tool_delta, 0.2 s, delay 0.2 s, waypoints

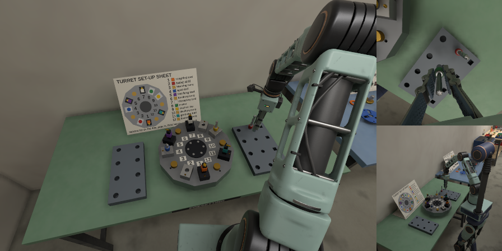R 324 610 539, 0 100 0, 41 0 91, 21. Base. Camera 725, 0 76 65, 100 0 0

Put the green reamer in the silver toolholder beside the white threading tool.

R606464436500500499489 B499500500
